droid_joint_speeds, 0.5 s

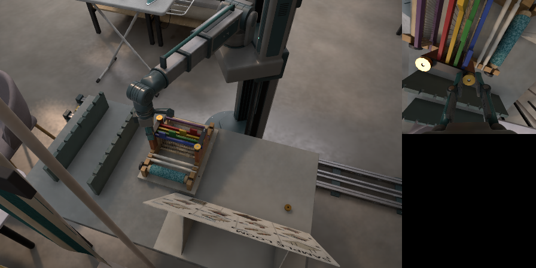R joints -44 95 113 113 0 -95 50, 543 472 176, 0 0 -100, 12 99 0, 25. Torso joints 704. Base. Camera 491 1188 1109, -13 -58 -81, -97 22 -1

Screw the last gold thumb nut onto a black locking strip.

[-0.02, 0.06, 0.001, 0.001, 0.00, -0.06, 0.00, 0.68, 0.000, 0.000, 0.000, 0.000]
